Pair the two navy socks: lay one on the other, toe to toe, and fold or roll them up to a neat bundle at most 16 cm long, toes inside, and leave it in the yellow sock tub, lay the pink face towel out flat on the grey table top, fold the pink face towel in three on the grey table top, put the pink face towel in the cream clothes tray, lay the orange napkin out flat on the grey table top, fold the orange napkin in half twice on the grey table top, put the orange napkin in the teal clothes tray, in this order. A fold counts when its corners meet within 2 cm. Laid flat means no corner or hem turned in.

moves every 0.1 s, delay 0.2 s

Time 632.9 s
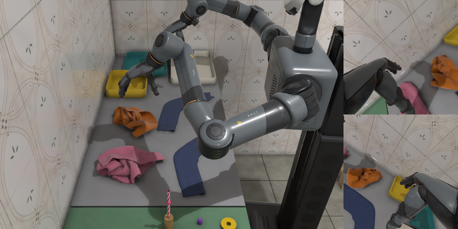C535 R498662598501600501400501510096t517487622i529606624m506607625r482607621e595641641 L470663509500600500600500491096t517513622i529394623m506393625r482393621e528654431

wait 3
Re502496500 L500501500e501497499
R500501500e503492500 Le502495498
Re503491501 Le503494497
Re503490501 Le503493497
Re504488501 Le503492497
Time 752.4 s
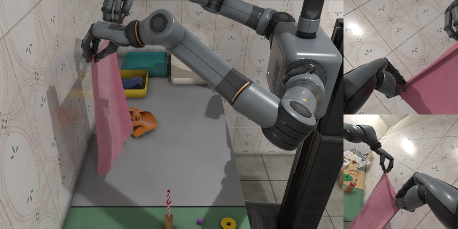C535 R453600510472583453459445428000t517537624i524551625m506553626r487547621e541609600 L448600453444581514579558481000t515464624i524450625m506449626r487452621e562615396

R499501502500500500500
hold
hold
hold
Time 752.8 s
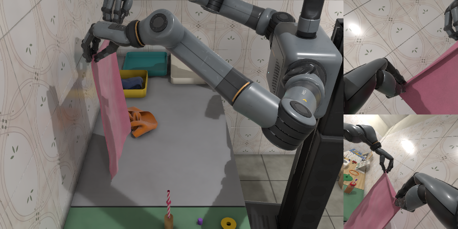C535 R453600510472583452459445428000t517537624i524551625m506553626r487547621e541609600 L448600453444581514579558481000t515464624i524450625m506449626r487452621e562615396

hold
hold
hold
hold
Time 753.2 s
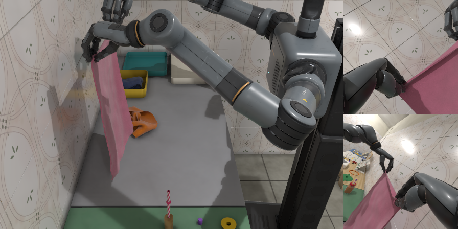C535 R453600510472583452459445428000t517537624i524551625m506553626r487547621e541609600 L448600453444581514579558481000t515464624i524450625m506449626r487452621e562615396

hold
hold
hold
hold
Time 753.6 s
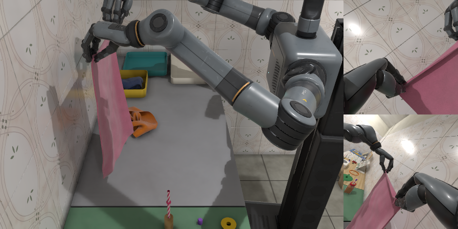C535 R453600510472583452459445428000t517537624i524551625m506553626r487547621e541609600 L448600453444581514579558481000t515464624i524450625m506449626r487452621e562615396

hold
hold
hold
hold
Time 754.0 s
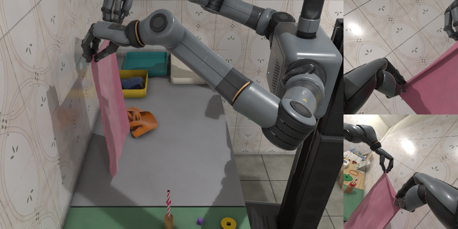C535 R453600510472583452459445428000t517537624i524551625m506553626r487547621e541609600 L448600453444581514579558481000t515464624i524450625m506449626r487452621e562615396

hold
hold
hold
hold
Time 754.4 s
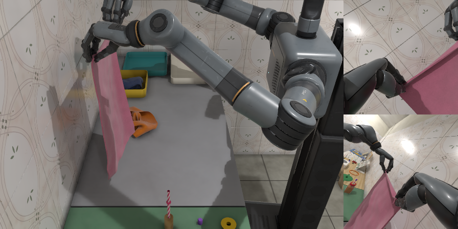C535 R453600510472583452459445428000t517537624i524551625m506553626r487547621e541609600 L448600453444581514579558481000t515464624i524450625m506449626r487452621e562615396

hold
hold
hold
hold
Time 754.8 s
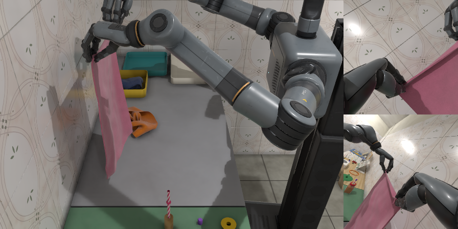C535 R453600510472583452459445428000t517537624i524551625m506553626r487547621e541609600 L448600453444581514579558481000t515464624i524450625m506449626r487452621e562615396

hold
hold
hold
hold
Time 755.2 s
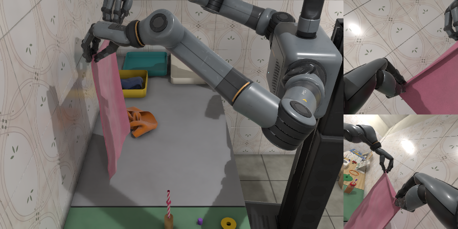C535 R453600510472583452459445428000t517537624i524551625m506553626r487547621e541609600 L448600453444581514579558481000t515464624i524450625m506449626r487452621e562615396

hold
Re501497503 L500501499e503496498
R500501501e501495504 Le504493498
Re501494505 L500501498e505491497
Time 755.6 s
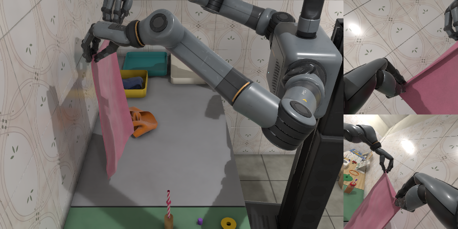C535 R453600510472583452459445428000t517537624i524551625m506553626r487547621e541609601 L448600453444581514579558481000t515464624i524450625m506449626r487452621e563614396

Re501494505 Le505490497
R500501502e502492506 Le506486497
Re502491506 Le506485497
Re502490506 Le506484497
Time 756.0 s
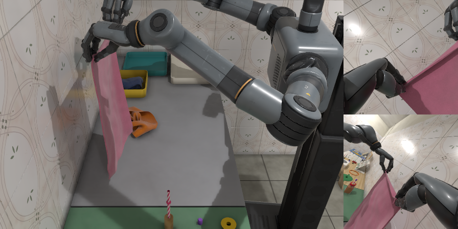C535 R453600510472583452459445428000t517537624i524551625m506553626r487547621e541606602 L448600453444581514579558481000t515464624i524450625m506449626r487452621e564609395

Re502489506 L500502499e506484497
Re502489506 Le505484497
Re502489506 Le505483497
Re502488506 Le505482497
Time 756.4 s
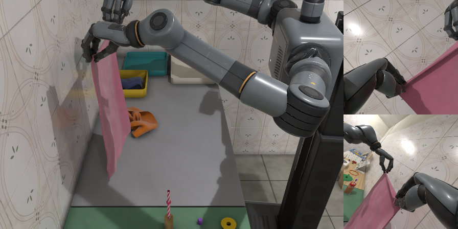C535 R453600510472583452459445428000t517537624i524551625m506553626r487547621e542601604 L448600453444581514579558481000t515464624i524450625m506449626r487452621e566603394

Re502488505 Le505483497
Re502489505 Le504485498
Re502490504 Le503487498
Re501491503 L500501499e502489498
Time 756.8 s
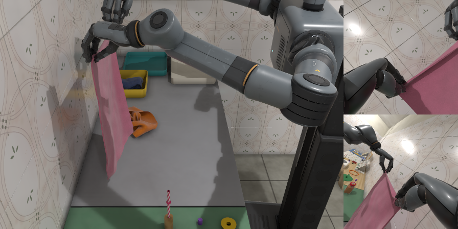C535 R453600510472583452459445428000t517537624i524551625m506553626r487547621e542596606 L448600453443581514579558481000t515464624i524450625m506449626r487452621e568595393

Re501492503 Le502490499
Re501493502 Le502492499
R500500502e501495502 Le501495499
L500500499
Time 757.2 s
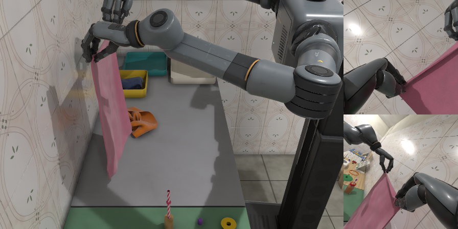C535 R453600510472583452459445428000t517537624i524551625m506553626r487547621e543592607 L448600453444581514579558481000t515464624i524450625m506449626r487452621e569591392

hold
hold
hold
hold
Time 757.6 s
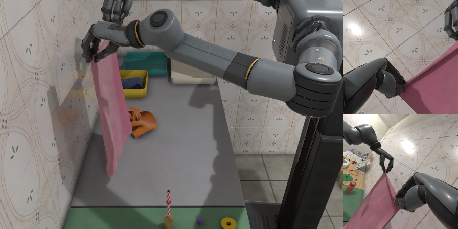C535 R453600510472583452459445428000t517537624i524551625m506553626r487547621e543592607 L448600453444581514579558481000t515464624i524450625m506449626r487452621e569591392

hold
hold
hold
hold
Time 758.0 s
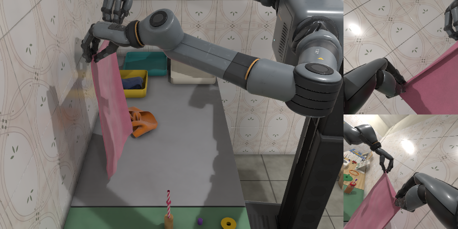C535 R453600510472583452459445428000t517537624i524551625m506553626r487547621e543592607 L448600453444581514579558481000t515464624i524450625m506449626r487452621e569591392

hold
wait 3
R497500502 L497500500
R493500503500502501500 L494501501
R488501505500503501500 L490501502500499500500
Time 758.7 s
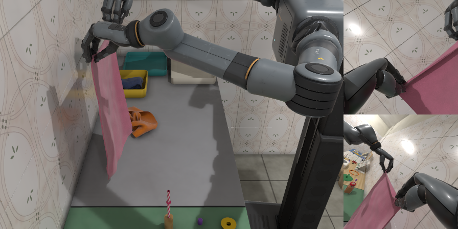C535 R453600510472583452459445428000t517537624i524551625m506553626r487547621e542592607 L448600453444581514579558481000t515464624i524450625m506449626r487452621e568591392

R484502506500503500500 L488501503
R481502506500504500500 L485502504
R480503506500505500500e494497491 L484503504
R479504506500505501500 L483504505500499501500
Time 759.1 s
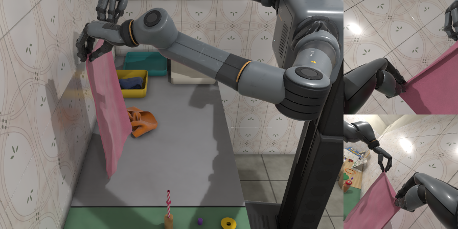C535 R446601512469583453456444430000t517537624i524551625m506553626r487547621e541592604 L443600454443581514579558482000t515464624i524450625m506449626r487452621e563595394

R478505506500506501500 L483505505
R480506506500507501500 L484507505500499500500
R482506506500507501500 L486508504500499500500
R485507505500506501500 L489509504
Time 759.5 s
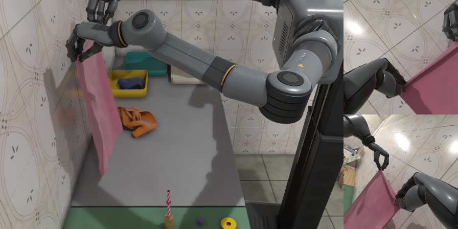C535 R437603514465582455451443434000t517537624i524551625m506553626r487547621e539592600 L435602457443581514579559483000t515464624i524450625m506449626r487452621e556599398

R488508504500506501500 L491508504499499501500
R491509503499507501500 L493508502
R494510502499507501500e501494502 L495510502500498500500
R498511502500506500500 L498511501e498506502
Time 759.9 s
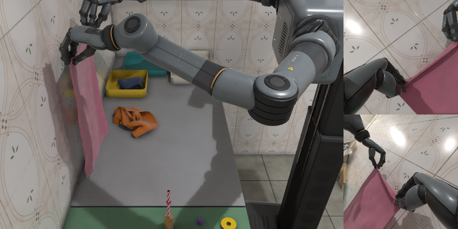C535 R431606516461582458445442439000t517538624i524551625m506553626r487547621e538592598 L431606458442581512579559483000t515464624i524450625m506449626r487452621e552602401

R500511502500504500500 L500512500
R503515501 L502514499
R505520501 L504518499
R506518501 L505519499
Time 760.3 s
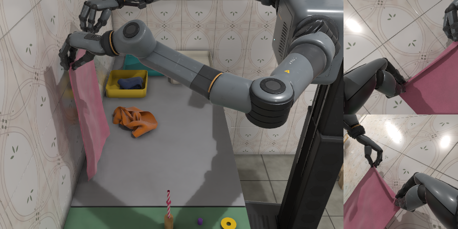C535 R431611516458582460442442443000t517538624i524551625m506553626r487547621e539591600 L431611459443581512579559484000t515464624i524450625m506449626r487452621e552605401

R506517501501500500500 L506518499
R509516501502500499500 L508517499499500499500
R511514501502500498500 L510515499499501498500
R514513500 L513513498500501498500
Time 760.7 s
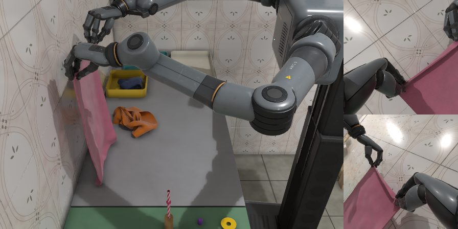C535 R434618516458582461442443442000t517538624i524551625m506553626r487547621e540595602 L433619459443581511580558484000t515464624i524450625m506449626r487452621e554609400

R515512500501499499500 L514513498500501498500
R515512500502499498500 L515513499
R515512500502499498500 L515513500499500498500
R515513500502500498500 L515513499499500498500
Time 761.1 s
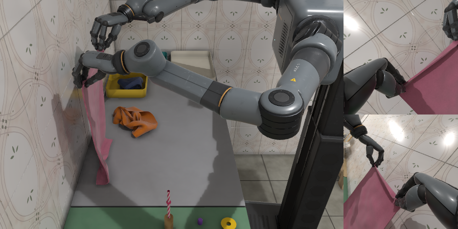C535 R440624515461584462441445440000t517538624i524551625m506553626r487547621e542598606 L439624458445583512581556483000t515464624i524450625m506449626r487452621e558610398

R514513500502500498500 L514512499500501498500
R514513500 L514512499500501498500e510496494
R514513500502499499500 L514512500
R514513500502499498500 L514512499499500499500
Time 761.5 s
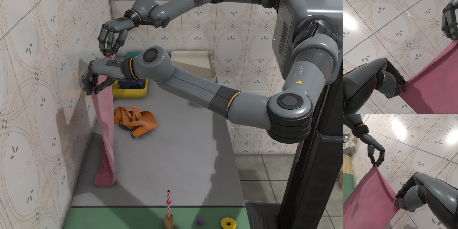C535 R446629515463586464440448439000t517538624i524551625m506552626r487547621e544602609 L445629458447584512582554482000t515464624i524450625m506449626r487452621e563610395

R514513500 L514512498499501498500
R514512500501500499500 L514512498
R514512500502499499500 L515512499
R513510500502499498500 L514512499500500498500
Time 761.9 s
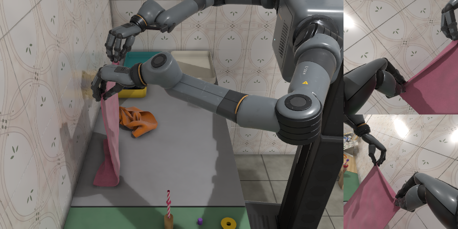C535 R452634515465587465440450438000t517538624i524551625m506552626r487547621e546606611 L450635458449585512583552481000t515464624i524450625m506449626r487452621e567610393

R512510500 L512510499
R510509500501500499500 L510508499
R508508501501500499500 L508507499499501499500
R506506501 L507505499
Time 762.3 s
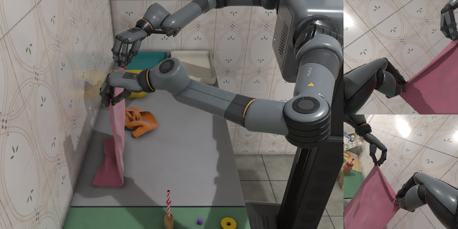C535 R457639515467588466439453436000t517538624i524551625m506552626r487547621e548609613 L456639458450586512584551481000t515464624i524450625m506449626r487452621e571610392

R505505501501500499500 L506505499
hold
hold
hold
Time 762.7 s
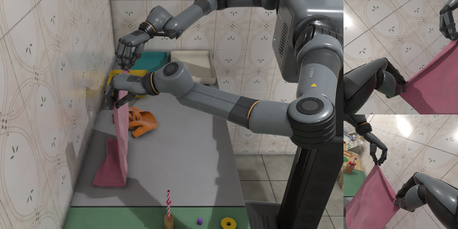C535 R459640515468589467439454436000t517538624i524551625m506552626r487547621e549610614 L458641458451586512584550480000t515464624i524450625m506449626r487452621e572610392

hold
hold
hold
hold
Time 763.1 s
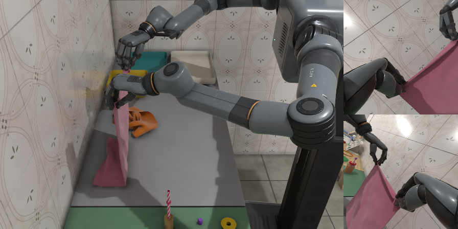C535 R459640515468589467439454436000t517538624i524551625m506552626r487547621e549610614 L458641458451586512584550480000t515464624i524450625m506449626r487452621e572610392

hold
hold
hold
hold
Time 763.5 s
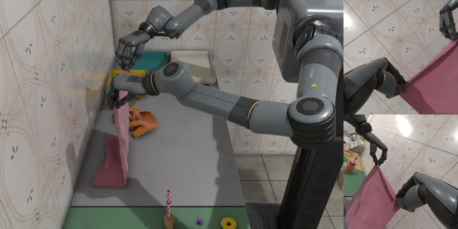C535 R459640515468589467439454436000t517538624i524551625m506552626r487547621e549610614 L458641458451586512584550480000t515464624i524450625m506449626r487452621e572610392

hold
hold
hold
hold
hold
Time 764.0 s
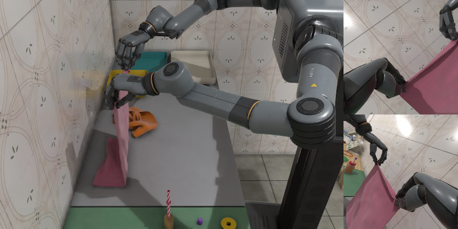C535 R459640515468589467439454436000t517538624i524551625m506552626r487547621e549610614 L458641458451586512584550480000t515464624i524450625m506449626r487452621e572610392

R501501501 L501500499
R504501501 L504501499500500499500
R507502501501499500500 L508502499
R512504502502499499500 L512504500500501499500
R516505502502499499500 L515505501499501498500e508491496
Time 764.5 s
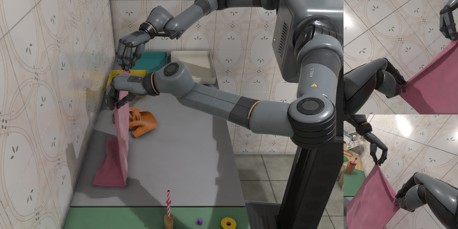C535 R460641515468589467439454435000t517538624i524551625m506552626r487547621e550610614 L459641458452587512585550480000t515464624i524450625m506449626r487452621e573609391

R520507501502499499500 L519507501499501497500
R522509502502499498500 L522509501499501497500
R525511502502498498500 L526512501499502497500
R527513502503497498500 L528513500499502497500
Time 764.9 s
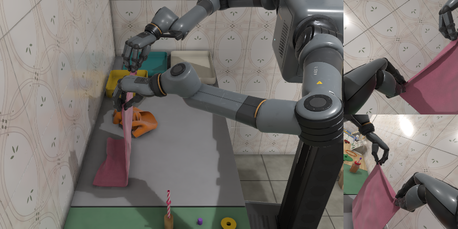C535 R467643515469590469439456433000t517538624i524551625m506552626r487547621e553612617 L465644458454588512586547479000t515464624i524450625m506449626r487452621e578606389

R528514501503498497500 L528513500499502496500e516485495
R527515500503498497500e509501508 L527514501499502496500
R526516500503498498500 L526516501499502496500
R526517500503497498500 L525517500499502496500e513488498
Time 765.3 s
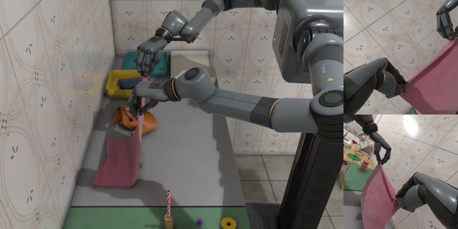C535 R479649515473592471440460430000t517538624i524551625m506552626r487547621e557614621 L477649459459590512587543476000t515464624i524450625m506449626r487452621e584601387

R526521500503498497500 L525521499499502496500
R524520500503498498500 L523521499499502496500
R523521499503498498500 L522522499499502496500
R522522499502498498500 L522523499499502496500
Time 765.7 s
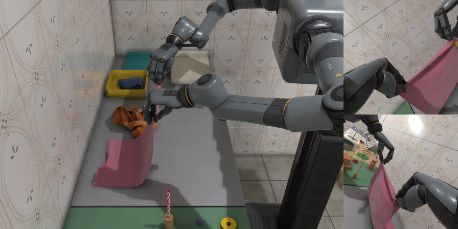C535 R491658515477594474442465427000t517538624i524551625m506552626r487547621e561617624 L489658459464593511589537472000t515464624i524450625m506449626r487452621e590599387

R522524498502498498500 L522524499498502495500
R522525498503498498500 L522524498498502495500
R521525499503498498500 L521525498499502496500
R521526499502498498500 L521526498499502496500
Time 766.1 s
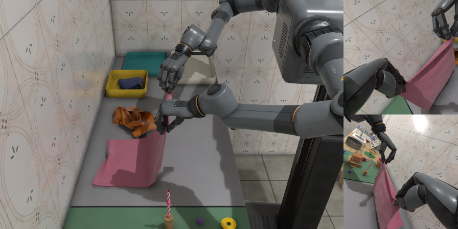C535 R500668514480595476443469424000t517538624i524551625m506552626r487547621e565623624 L498668458470595510590531469000t515464624i524450625m506449626r487452621e594601386

R521526499502498499500 L522526497498502496500
R521525499502498499500 L521525497498502496500e509505500
R522524499502499499500 L521524498499501496500
R521525499502499499500 L521525499499501497500
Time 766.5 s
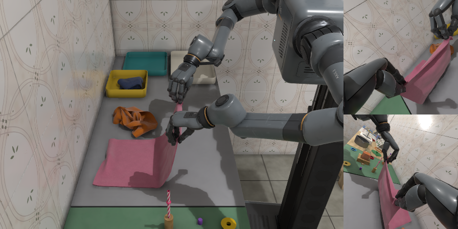C535 R508677514483596478444472422000t517538624i524551625m506552626r487547621e570629624 L506677458475596509590527467000t515464624i524450625m506449626r487452621e599605386

R520525500502499499500e510511500 L521525500499501498500
R519525501502499499500 L521526500499501497500
R519526500502499499500 L520526499499501497500
R519527499502498499500 L519526498499501497500
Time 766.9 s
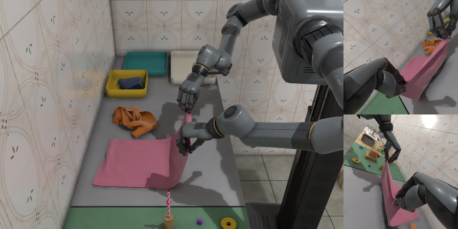C535 R517688514484597480445475421000t517538624i524551625m506552626r487547621e575635624 L514688458479597508591523465000t515464624i524450625m506449626r487452621e604611387

R519526499 L518526498499501498500e511511504
R520526500501499499500 L517526498499501498500
R520526500501499499500 L517526498499501497500
R520527500502499499500 L519526498500501497500
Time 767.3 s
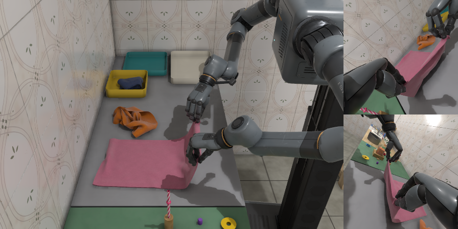C535 R525699513486597481446477419000t517538624i524551625m506552626r487547621e582641622 L522699457482598507591519464000t515464624i524450625m506449626r487452621e609617389

R519528500502499499500 L519526497499501498500
R518529500501498500500 L518527498499501498500
R517528500501498500500 L519527498
R517527500 L520527498499501499500
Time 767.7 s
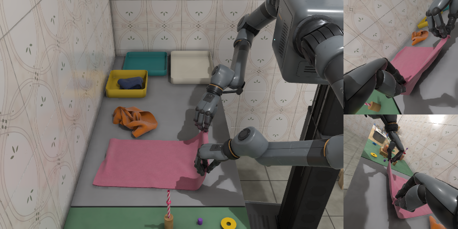C535 R533710513488598482447479418000t517538624i524551625m506552626r487547621e589647620 L530710457485599506591516462000t515464624i524450625m506449626r487452621e615623392

R516524500501499499500 L519524498499501498500
R515521501 L517520498
R512517501501499500500 L514516498500501499500
R511514502 L511513499
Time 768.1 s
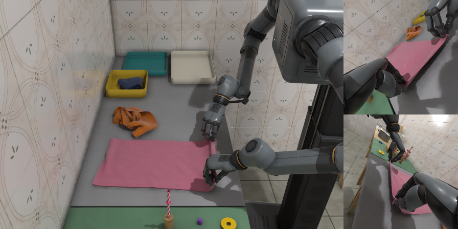C535 R541721512489598483448479417000t517538624i524551625m506552626r487547621e596651617 L538720456488599505591514461000t515463624i524450625m506449626r487452621e623629397

R509510502 L509510499
R507507502 L508507498
R504504502
L502501499
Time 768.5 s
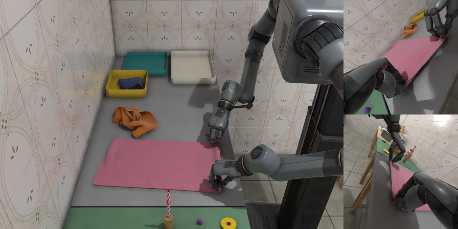C535 R545726512489598483449479417000t517538624i524551625m506552626r487547621e600653616 L542725456488599506591513461000t515463624i524450625m506449626r487452621e628632401

hold
hold
R501497502t503527488i499483493m500491495r500503500 L502496499t505472488i499516493m500509495r500498500
R501492503t501509495i500499498m500504498r499511501 L504491499t503490496i500500499m500495499r499493500
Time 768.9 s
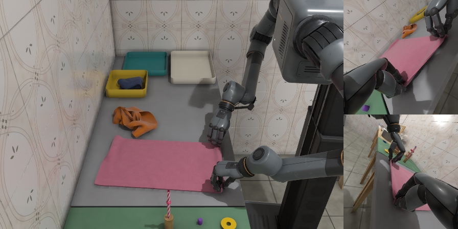C535 R546726512488598483449479417000t517538624i524551625m506552626r487547621e600653616 L543726456488599506591513461000t515463624i524450625m506449626r487452621e629632401

R501481503t500488499i502517500m500521501r498520501 L502481498t502511500i502482500m500484500r498474502
R500472502t500481500i502521500m500522499r498521500 L499473497t502520501i502478501m500475501r498475500
R498471501t500478501i502518499m500518499r499514499 L497471498t501522500i502480499m500480499r498481500e492475485
R495476501500501500500t500487501i501512500m500507499r499508499 L497475499500499501500t500512500i501488499m500490499r499493498e494479488
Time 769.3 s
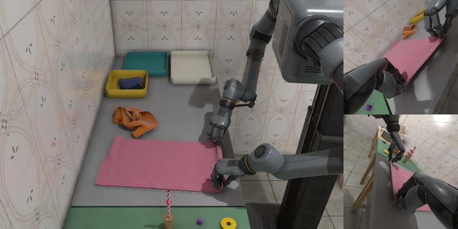C535 R546718513488598483449480417019t517530623i525564625m506568626r486565622e599650619 L543718455488599505591513461018t517470624i525436625m506435626r486432623e628625397

R491479502500502500500t500496500i500505499r499506499 L492477498t500503499
R488480503499502501500 L489479498501499501500
R484481504499502501500r500503500 L483480497501499502500
R480483506499502500500e486489506 L479482497501499502500
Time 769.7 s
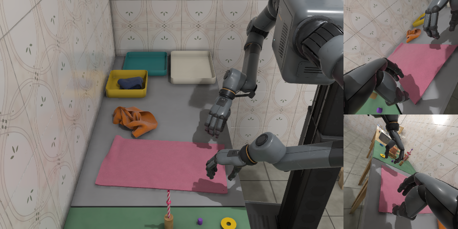C535 R544710514488598483447480418041t517518624i526575625m506575625r485574621e596647622 L541709455487599505591514462041t517482623i526425624m506424625r485425621e624617393

R475485507499503500500 L475483497500499502500i500501500
R471487508499503501500 L472484497500499501500
R469489509 L468485496501499501500
R467491510499502501500 L466487495501499502500
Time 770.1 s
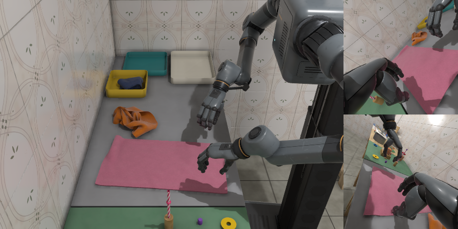C535 R534703516487598482444478420040t517519623i526575624m506575625r485576621e590643624 L531701453484599506591517463040t517482623i526425624m506425625r485425621e616613389

R464494512499503501500 L463490494500499502500
R463496513 L462493494500499502500
R468497511500502500500e481488501 L467495496
R477499508 L476497498501499501500
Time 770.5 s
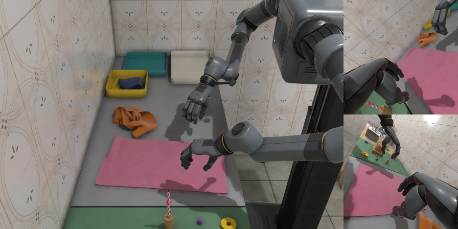C535 R519699521485597482442476422040t517519623i526575624m506575625r485576621e582638625 L516696451482598507592519465040t517482623i526425624m506425625r485425621e605613388

R489500504 L488498499
hold
hold
hold
